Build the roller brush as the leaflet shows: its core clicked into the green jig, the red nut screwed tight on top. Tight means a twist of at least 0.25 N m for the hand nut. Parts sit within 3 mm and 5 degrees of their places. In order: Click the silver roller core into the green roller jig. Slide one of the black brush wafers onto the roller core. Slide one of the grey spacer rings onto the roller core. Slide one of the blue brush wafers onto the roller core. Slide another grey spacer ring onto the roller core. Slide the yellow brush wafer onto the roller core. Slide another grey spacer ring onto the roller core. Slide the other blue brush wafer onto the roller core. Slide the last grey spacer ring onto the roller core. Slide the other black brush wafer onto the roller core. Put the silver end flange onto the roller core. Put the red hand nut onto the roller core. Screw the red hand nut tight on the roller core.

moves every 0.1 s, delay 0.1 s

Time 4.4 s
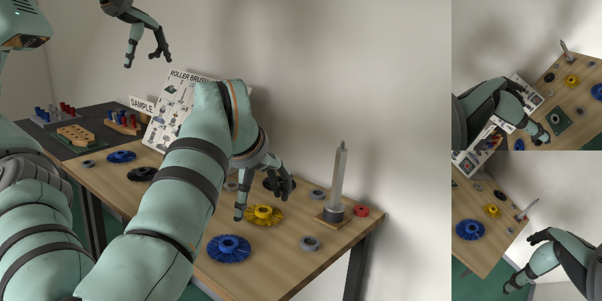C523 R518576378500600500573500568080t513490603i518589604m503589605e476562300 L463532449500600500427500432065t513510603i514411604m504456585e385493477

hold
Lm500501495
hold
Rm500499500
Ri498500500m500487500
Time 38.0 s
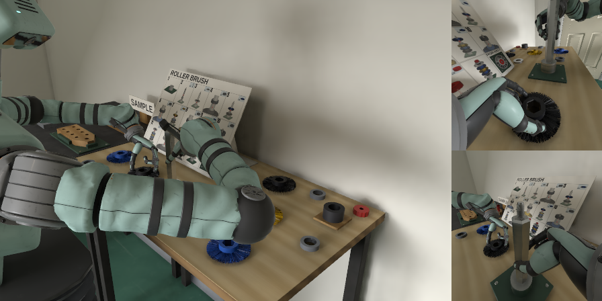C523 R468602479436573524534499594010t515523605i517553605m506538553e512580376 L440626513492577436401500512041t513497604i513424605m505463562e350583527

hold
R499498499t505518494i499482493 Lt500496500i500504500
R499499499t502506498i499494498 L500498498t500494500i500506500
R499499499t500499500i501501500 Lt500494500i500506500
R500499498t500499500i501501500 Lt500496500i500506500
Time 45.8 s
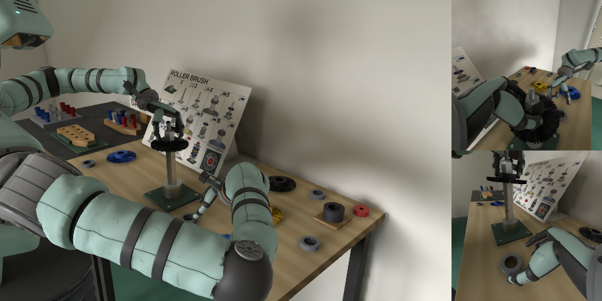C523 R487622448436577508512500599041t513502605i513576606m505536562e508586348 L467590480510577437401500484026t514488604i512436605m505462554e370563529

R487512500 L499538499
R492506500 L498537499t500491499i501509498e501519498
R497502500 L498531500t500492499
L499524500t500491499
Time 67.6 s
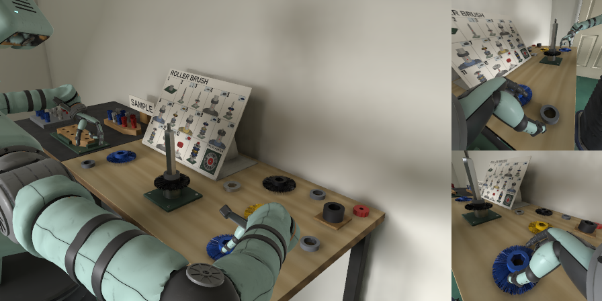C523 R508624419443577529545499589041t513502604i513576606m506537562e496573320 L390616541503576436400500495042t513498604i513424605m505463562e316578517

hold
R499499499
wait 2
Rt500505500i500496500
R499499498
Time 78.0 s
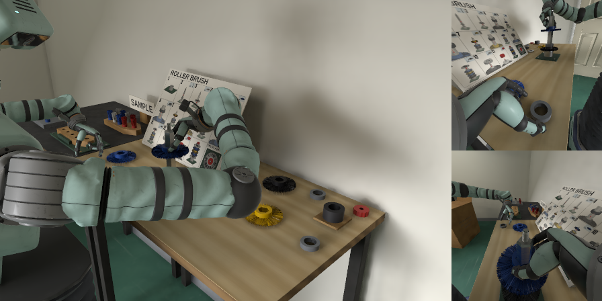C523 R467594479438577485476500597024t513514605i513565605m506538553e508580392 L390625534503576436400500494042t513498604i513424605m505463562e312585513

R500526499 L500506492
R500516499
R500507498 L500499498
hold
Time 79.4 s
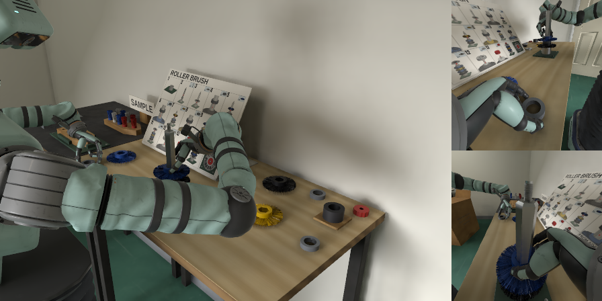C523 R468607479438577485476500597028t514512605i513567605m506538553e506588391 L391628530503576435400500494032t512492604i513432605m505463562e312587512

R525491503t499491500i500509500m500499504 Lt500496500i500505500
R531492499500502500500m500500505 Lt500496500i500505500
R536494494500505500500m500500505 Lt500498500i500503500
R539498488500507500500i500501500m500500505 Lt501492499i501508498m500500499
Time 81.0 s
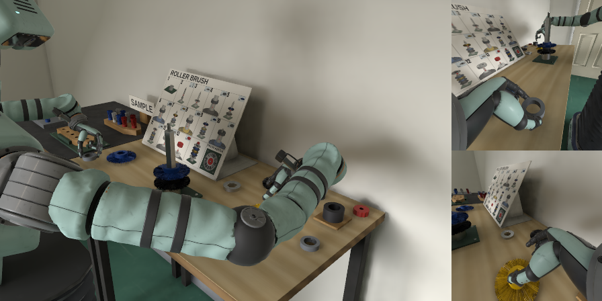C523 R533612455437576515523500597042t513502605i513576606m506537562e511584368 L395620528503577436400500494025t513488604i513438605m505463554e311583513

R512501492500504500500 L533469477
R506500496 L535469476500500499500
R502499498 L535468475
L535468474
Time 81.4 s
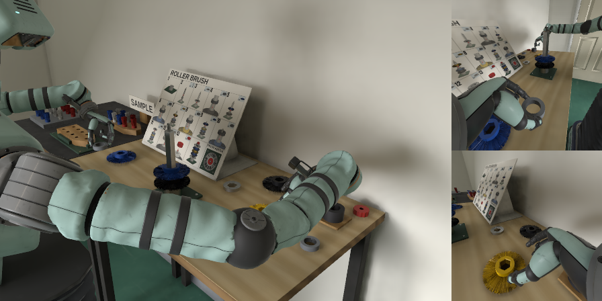C523 R540614451438576519529500596042t513502605i513576606m506537562e511584367 L409606518503577436400499495025t513487604i513438605m505463554e317578518

L535468474
L535468475
L536468475
L536468474
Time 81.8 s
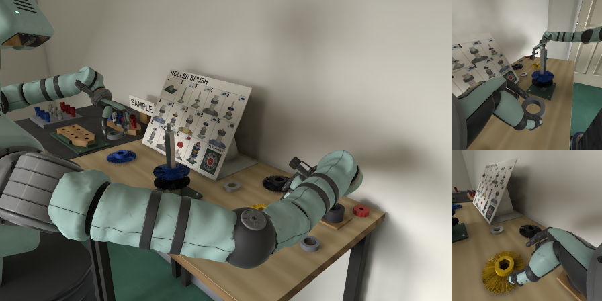C523 R540614451439577519529500596042t513502605i513576606m506537562e511584367 L425593508503577436400499495025t513487604i513438605m505463553e329576524

L536468475
L535468475
L535470475
L534476476
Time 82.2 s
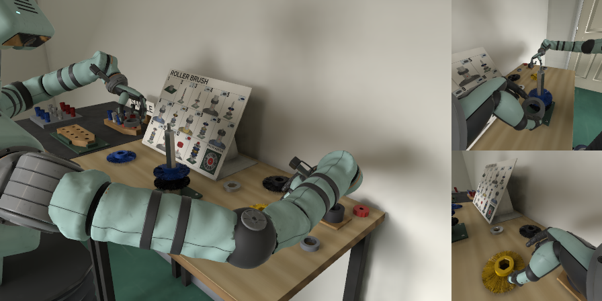C523 R540614451439577519529500596042t513502605i513576606m506537562e511584367 L441580497503577436400499495025t513487604i513438605m505463553e347572529

L532481477
L530488478
L528495480
L524499483
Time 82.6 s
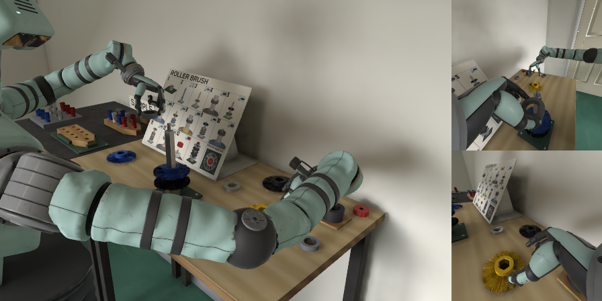C523 R540614451439576519529500596042t513502605i513576606m506537562e511584367 L455572487503577436400499495025t512487604i513438605m505463553e365569530

L520500485
L513500489
L507500494
L503499497
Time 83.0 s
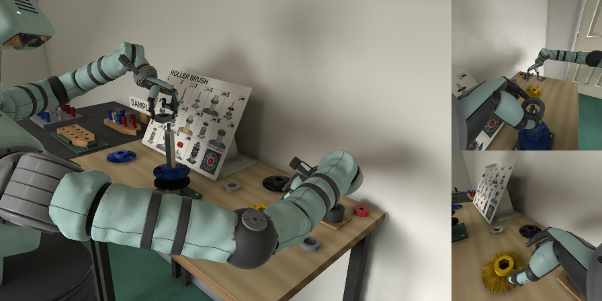C523 R540614451438576519529500596042t513502605i513576606m506537562e511584366 L465572481503577436400500495025t512487604i513438605m505463553e375568528

hold
L499499500
hold
hold
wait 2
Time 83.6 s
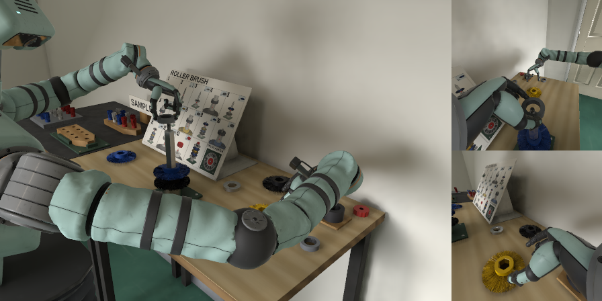C523 R540614451438576519529500596042t513502605i513576606m506537562e511584366 L466572480503577436400500495025t512487604i513438605m505463553e376569528

R498498501
R497498501 L498499501
hold
hold
hold
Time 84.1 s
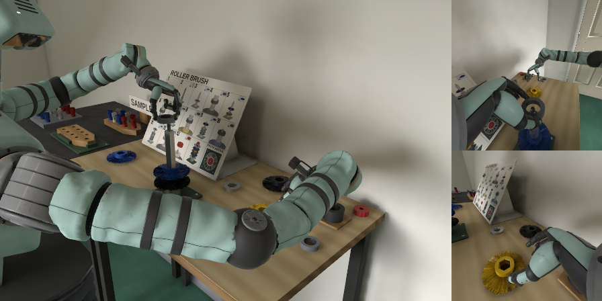C523 R539614451438576519529500596042t513502605i513576606m506537562e511584366 L466573480503577436400500495025t512487604i513438605m505463553e376569528

L499499499
L500500499
L501502499
L501503500
L501503499
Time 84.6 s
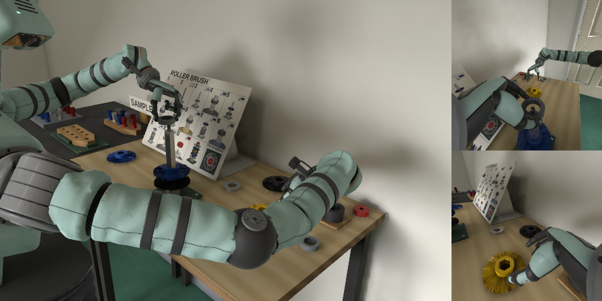C523 R539614451438576519529500596042t513502605i513576606m506537562e511584366 L466574480503577436400500495025t512487604i513438605m505463553e376569528

L501503499t502483497m500499499
L500503499
L499503499
L499504500
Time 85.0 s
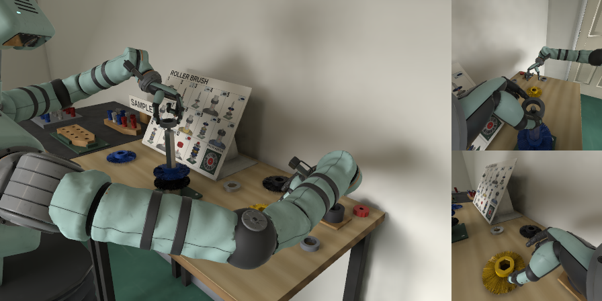C523 R539614451438576519529500596042t513502605i513576606m506537562e511584366 L467576480503577436400500495025t513487604i513438605m505462553e377571527

L499504500
L498504500
L498504499
L499503499
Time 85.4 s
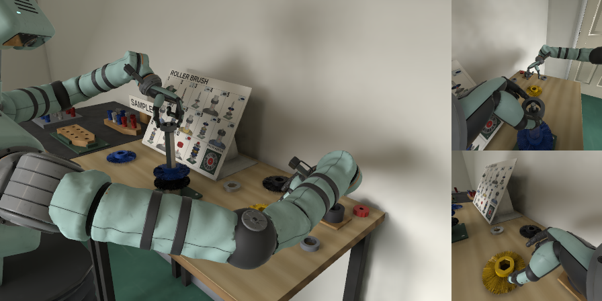C523 R539614451438576519529500596042t513502605i513576606m506537562e511584366 L467578480503577436400500495025t513487604i513438605m505462553e376572527

L499503500
L499504500
L499503500
L498502500
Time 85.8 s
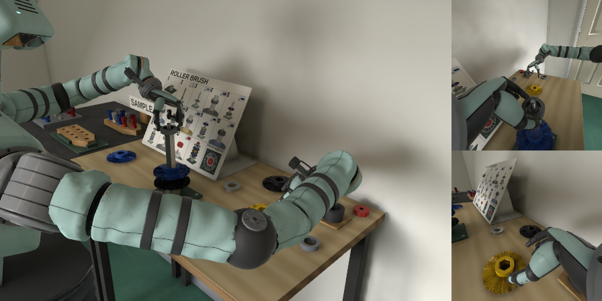C523 R539614451438576519529500596042t513502605i513576606m506537562e511584366 L467580480503577436400500495025t513487604i513438605m505462553e376573527

hold
hold
hold
R495502501 L499504500
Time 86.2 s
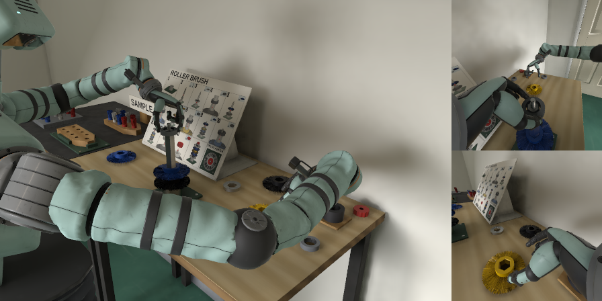C523 R540614451438576519529500596042t513502605i513576606m506537562e511584366 L467581480503577436400500495025t513487604i513438605m505462553e376574527

R491507502 L499512500
R486513503 L498522500
R482518504 L498529500
R481518504 L499531499
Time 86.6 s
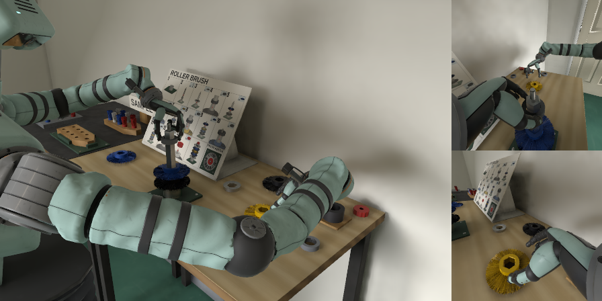C523 R535619453439577519529500596042t513502605i513576606m506537562e511586365 L467589480503577436400500495025t513487604i513437605m505462553e375578527

R483516504 L499531499e498524494
R488511503 L498527500
R492506501 L498520500
R495502500 L499512500
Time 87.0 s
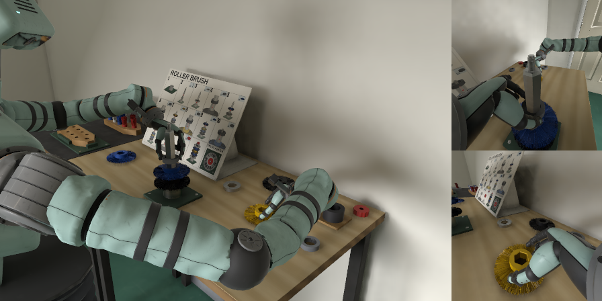C523 R529626454439577519529500596042t513502605i513576606m506537562e509591363 L467602480503576436400500495025t513487604i513437605m505462553e373587525

R498499500 L499505500
hold
hold
hold
R499498501t500504500i500496500 L499499499t500492499i500509498
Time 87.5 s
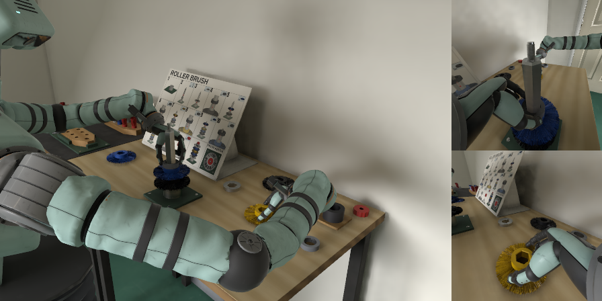C523 R529626454438576519529500596042t513502605i513576606m506537562e509591363 L467605480503577436400500495025t513487604i513437605m505462553e372589524

Lt500499500i500501500
Ri500496500 L498499500t500501500i500499500
Rt500503500i500496500 L498499501t500501500i500498500
Ri500496500 L499497504t500502500i500498500
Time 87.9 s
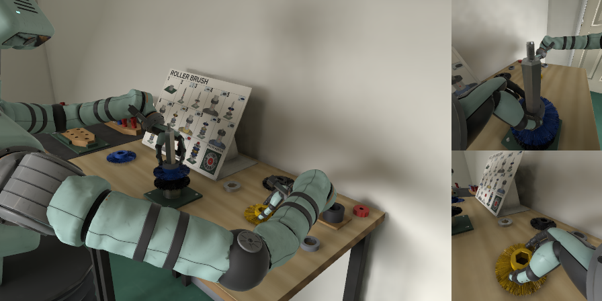C523 R529626455438576519529500596037t513505605i513572606m506537562e509591363 L467605480503577436400500495027t513489604i513436605m505462553e372589524

Rt500503500i500496500 L498494510t500503500i500498500
R499498500t500503500i500496500 L497492519t500508500i500491500m500501504
Rt500503500i500495500 L495491526500499500500t500508500i500490500m500502506
Rt500504500i500495500 L488492532500497500500m500501506
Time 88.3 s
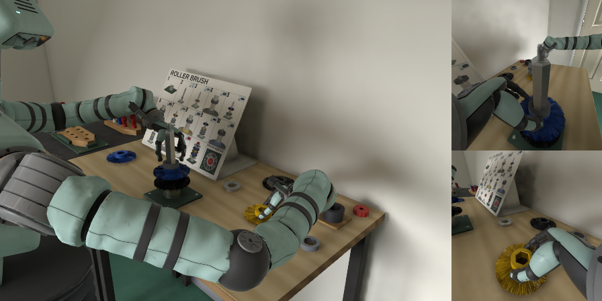C523 R529626455438576519529500596031t513509605i513568606m506537562e509591363 L467603485503577436400500495033t513492604i513432606m505462554e371588525

Rt500504500i500495500 L481495536500495500500m500500505
Rt500499500i500499500 L474499536500492500500m500500504
Rt500506499i501493499 L468503536500490500500
Rt501512498i502487497m500500497 L464506536500489500500
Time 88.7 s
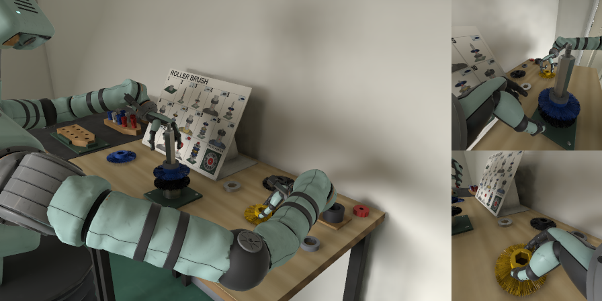C523 R529626455438576519529500596027t513510605i513564606m506537562e509591363 L459601500509576436401500487042t513498604i513424605m505464561e360585527

Rt501517497i502484496 L463507535500488500500t499499500
L462507535500488500500
Rt501518497i501484496m500500497 L462507534500488500500
R499495499 L463508534500488501500
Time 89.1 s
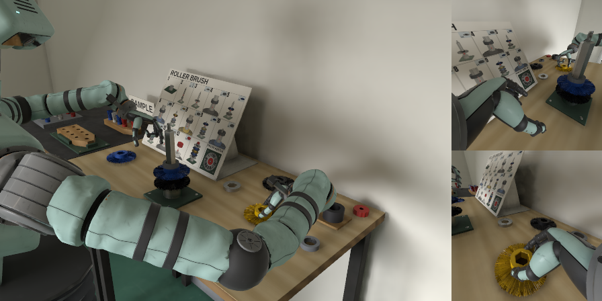C523 R529626455438576519529500596025t513512604i513562605m506537559e509591363 L443605517521576439405500469041t513498604i513424605m505464562e340583526

R499491499m500500497 L463508535500489501500
R497484500 L463507535500489500500
R493477501m500500498 L463508534500488500500
R487470503 L463508534500488500500e477496489
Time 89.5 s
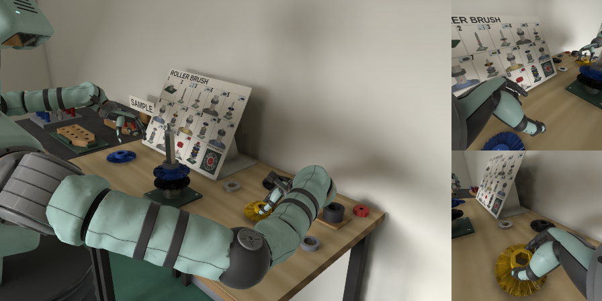C523 R528623455439577519529500596025t513512604i512562605m506537556e509590363 L427609533531576443412500452041t512497604i513424605m505464562e324578521

R481465506m500500498 L463507534501488501500e480498489
R475461508 L467507530501489501500e485498491
R471459509 L473506525500491500500e489499493
R469458509 L481503517500494500500
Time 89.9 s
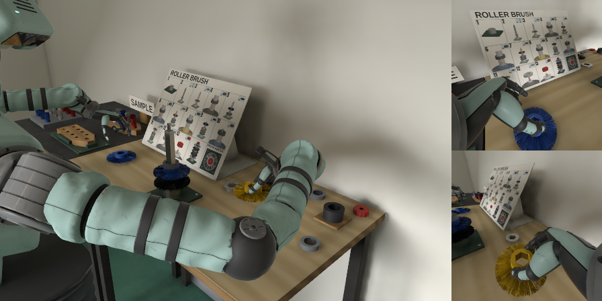C523 R520608458439577519530500596025t513512604i512562605m506537554e511583360 L412612548540577450422500437041t512497604i513424605m505464562e314576516

R468458510 L488501510500496500500
R469458510 L494500505
R468459509 L497499501
R468459509
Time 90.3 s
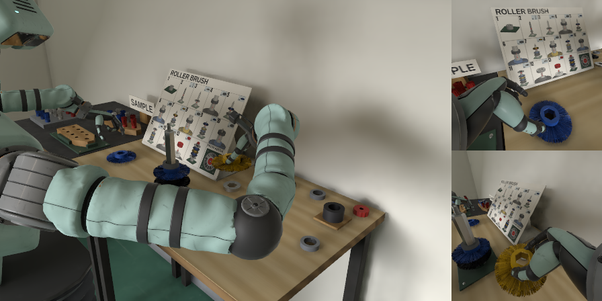C523 R507590462439577519530500596025t513512604i512562605m506537553e513574361 L406614554544576453427500432041t512497604i513424605m505464562e311576514

R469460510
R469466510
R468473510 L500499499
R469483510
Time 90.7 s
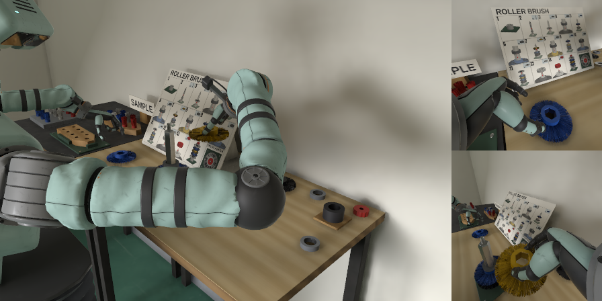C523 R492574467439577519530500596025t513512604i512562605m506537553e514565366 L406614554544576453427500432041t512497604i513424605m505464562e311576514

R469491510
R469496509
R470499509
R473500508e499495515
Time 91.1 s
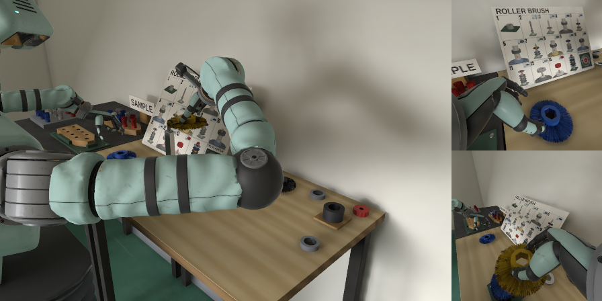C523 R478570472439577519529500596025t513512604i512562605m506537553e514561373 L406614554544576453427500432041t512497604i513424605m505464562e311576514

R477500507
R485500504
R491499502
R495498500
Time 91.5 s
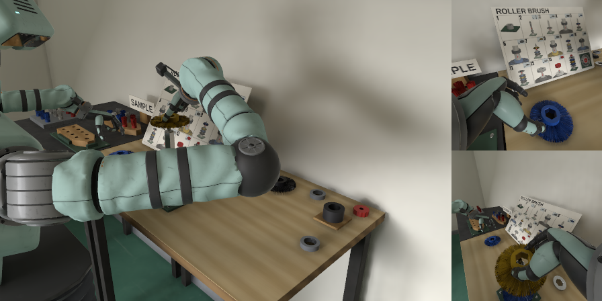C523 R469570476439577519529500596025t513512604i512562605m506537553e513559378 L406614554544576453427500432041t512497604i513424605m505464562e311576514

R498498499
hold
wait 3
R500499498
R501499497 L500497498
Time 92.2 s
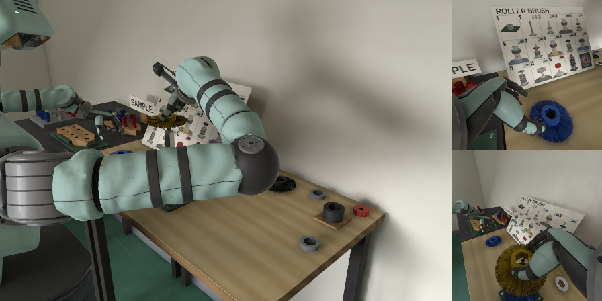C523 R467570476439577519529500596025t513512604i512562605m506537553e513559379 L406614554544576453427500432041t512497604i513424605m505464562e311576514

hold
L500498498
hold
hold
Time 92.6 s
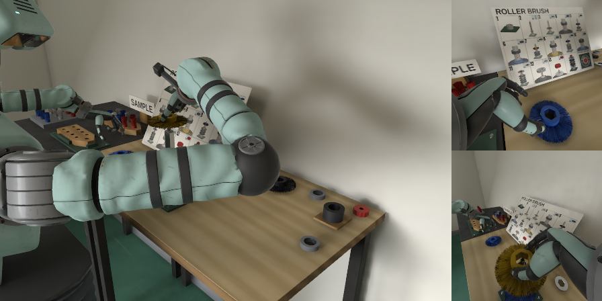C523 R468570476439577519529500596025t513512604i512562605m506537553e513559378 L406614554544576453427500432041t512497604i513424605m505464562e311576514

R500499499
R500500500
R500500501
R500501501
R500502502
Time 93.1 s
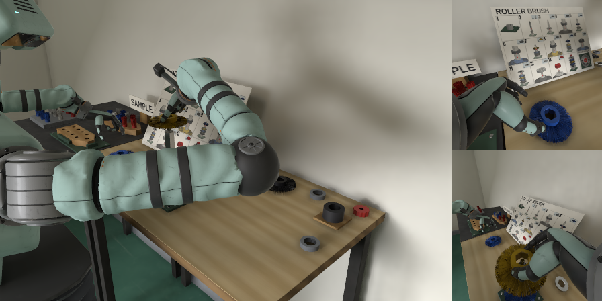C523 R468571477439577519529500596025t513512604i512562605m506537553e513560379 L406614554544576453427500432041t512497604i513424605m505464562e311576514

R500502503
R500501502
R500502502
R500503501
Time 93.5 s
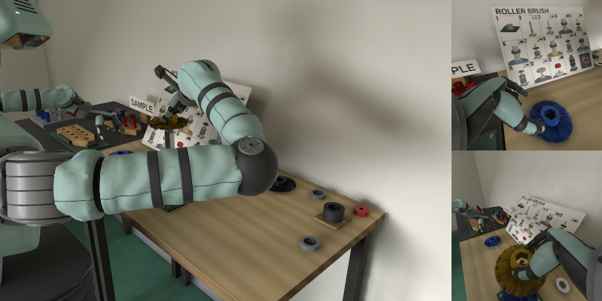C523 R468572478439577519529500596025t513512604i512562605m506537553e513561380 L406614554544576453427500432041t512497604i513424605m505464562e311576514

R500503500
R500503499
R500503498
R499503498
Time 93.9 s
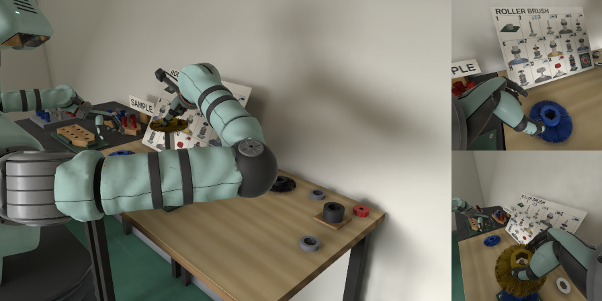C523 R468574479439577519529500596025t513512604i512562605m506537553e513562381 L406614554544576453427500432041t512497604i513424605m505464562e311576514

R499504499
R500504499
R500504498
R500503498
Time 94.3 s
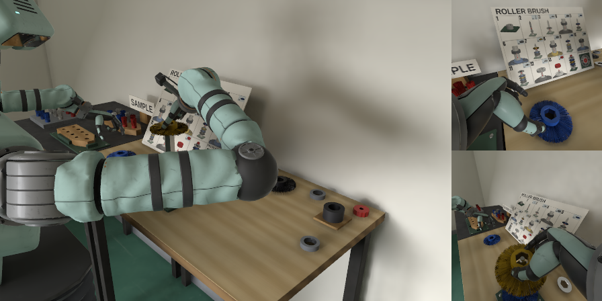C523 R468577479439577519529500596025t513512604i512562605m506537553e513563381 L406614554544576453427500432041t512497604i513424605m505464562e311576514

R500503498
R500503499
hold
hold
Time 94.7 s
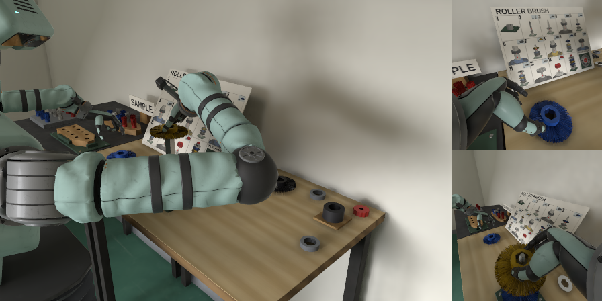C523 R468579479439577519529500596025t513512604i512562605m506537553e513564380 L406614554544576453427500432041t512497604i513424605m505464562e311576514

hold
R500504498
R500511498
R500519498
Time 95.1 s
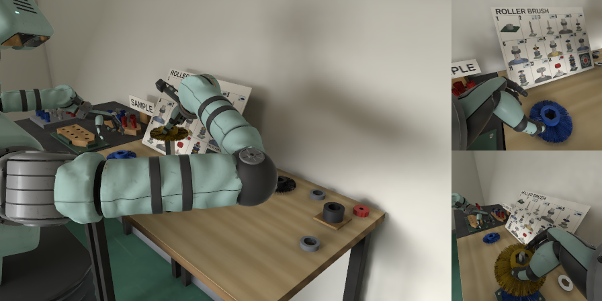C523 R468581479439577519529500596025t513512604i512562605m506537553e513565380 L406614554544576453427500432041t512497604i513424605m505464562e311576514

R500525499
R500528498
R500528498
R500523498
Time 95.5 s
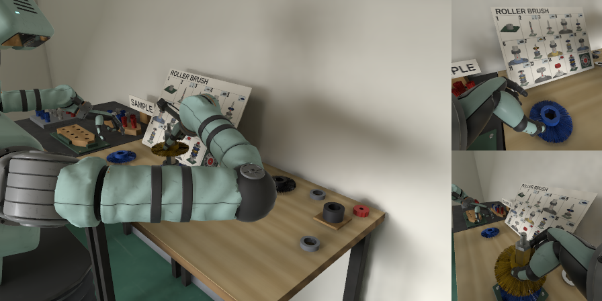C523 R468593479439576519529500596025t513512604i512562605m506537553e513572379 L406614554544576453427500432041t512497604i513424605m505464562e311576514

R500516498
R500509499
R500504499
hold
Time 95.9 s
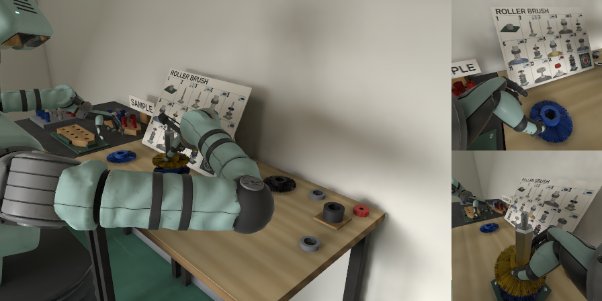C523 R468599479439576519529500596025t513512604i512562605m506537553e512577379 L406614554544576453427500432041t512497604i513424605m505464562e311576514

hold
R500499498t500513498i502488498
R500500498t500504500i501496500
Rt500499500i500501500
R501499498
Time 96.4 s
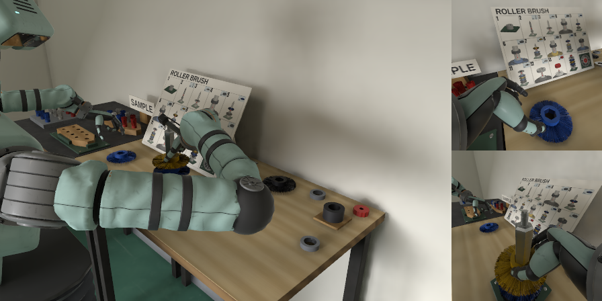C523 R468600479439577519529499596026t514511604i513563605m506537553e512577378 L406614554544576453427500432041t512497604i513424605m505464562e311576514

R504497497t499498500i499501500
R510495496t499498500i499502500
R518492493t500494500i500507500m500500501
R526490488t500491500i500511500m500499505
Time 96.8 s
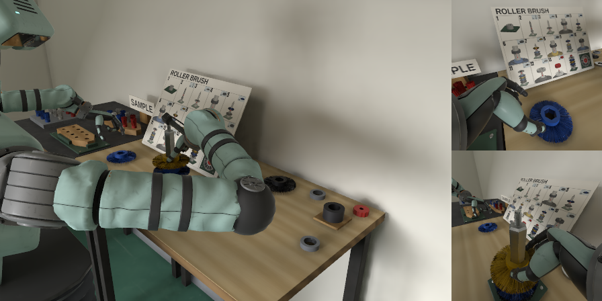C523 R471599478439577519529500596030t513509604i512565605m506537553e512577377 L406614554544576453427500432041t512497604i513424605m505464562e311576514

R532492483500502500500t500494500m500499506
R537496479500504500500t500498500m500500506
R540501474500505500500m500500504
R540506470500507500500
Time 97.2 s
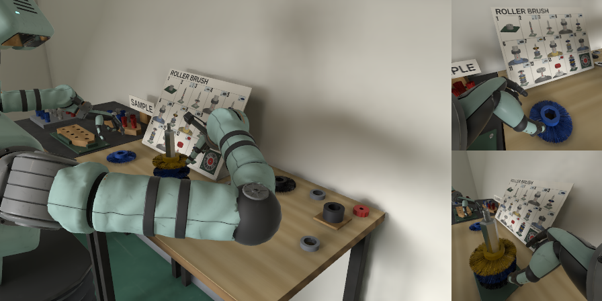C523 R486597471439577522533500594041t513502604i512575605m506536560e513574368 L406614554544576453427500432041t512497604i513424605m505464562e311576514

R540509468500508500500m500500502
R540510468500508500500
R540510468500508500500
R539510468499508500500
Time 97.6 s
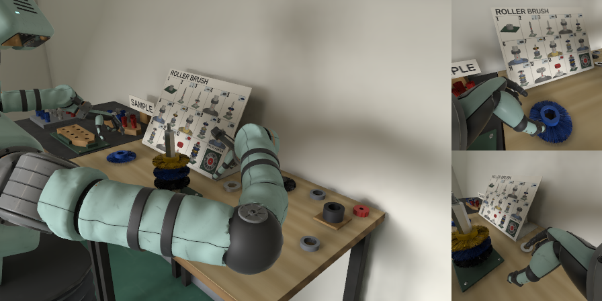C523 R505601457442576529544499590041t513502604i512576605m506536562e511573352 L406614553544576453427500432041t512497604i513424605m505464562e311576514

R539510469499508500500
R540510469500508500500
R540511468500508500500
R540511468500508500500
